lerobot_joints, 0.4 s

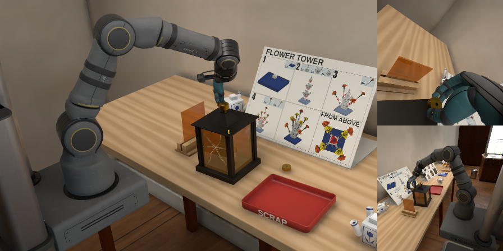R joints 18 23 -2 94 43 60 -96, 511 -48 185, 0 0 -100, 58 81 0, 17, tips 13 23 104, 20 52 105, 6 54 105. Torso joints 595. Base. Camera -400 -1030 793, 55 70 -45, 75 -66 -10
{"j1.pos": 17.8, "j2.pos": 22.8, "j3.pos": -2.1, "j4.pos": 94.2, "j5.pos": 43.2, "j6.pos": 59.8, "j7.pos": -95.5, "grip.pos": 21, "thumb_x.pos": 12.9, "thumb_y.pos": 22.9, "thumb_z.pos": 104.3, "index_x.pos": 20.4, "index_y.pos": 51.8, "index_z.pos": 105.4, "middle_x.pos": 5.6, "middle_y.pos": 53.7, "middle_z.pos": 105.1, "t1.pos": 594.8, "forward.pos": 0.0, "left.pos": 0.0, "turn_left.pos": 0.0}

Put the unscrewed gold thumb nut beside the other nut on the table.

{"j1.pos": 19.1, "j2.pos": 26.8, "j3.pos": -0.8, "j4.pos": 84.9, "j5.pos": 39.8, "j6.pos": 71.3, "j7.pos": -101.4, "grip.pos": 3, "thumb_x.pos": 14.0, "thumb_y.pos": 39.0, "thumb_z.pos": 99.4, "index_x.pos": 18.5, "index_y.pos": 42.2, "index_z.pos": 102.3, "middle_x.pos": 4.9, "middle_y.pos": 45.6, "middle_z.pos": 101.6, "t1.pos": 594.8, "forward.pos": 0.1, "left.pos": 0.1, "turn_left.pos": 0.0}
